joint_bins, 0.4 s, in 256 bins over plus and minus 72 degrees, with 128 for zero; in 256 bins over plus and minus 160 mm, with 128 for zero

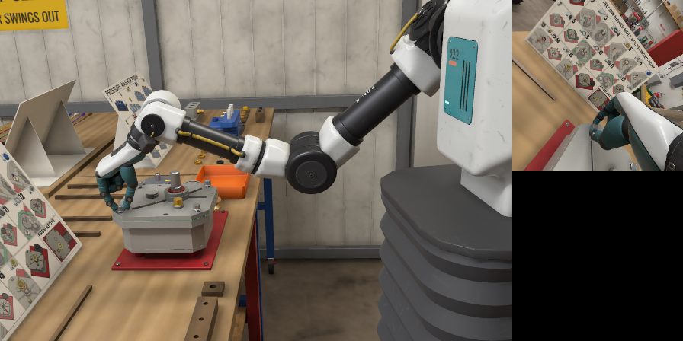R joints 37 15 77 10 -76 -4, 614 -370 1020, 0 -11 -99, 100 -3 1, 1, tips 15 36 124, 16 58 125, 7 45 64, -10 41 57, -22 41 51. Torso joints 462. Base. Camera 414 702 1442, -8 -94 -32, -99 10 -4

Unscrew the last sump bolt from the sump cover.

126 141 130 175 126 45 1 128 128 128 128 129 129 128 128 128 128 129 127 128 128 128 128 128 128 128
